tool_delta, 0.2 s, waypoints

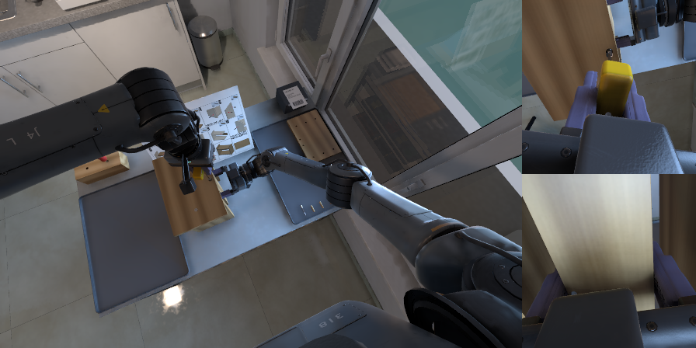R -182 768 214, -92 0 -40, -40 0 92, 74. L -155 548 205, 0 100 0, 100 0 -2, 26. Base. Camera 965, 0 94 33, 100 0 0

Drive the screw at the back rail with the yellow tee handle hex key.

R500500501500500500490 L500499502500500500474 B500500500
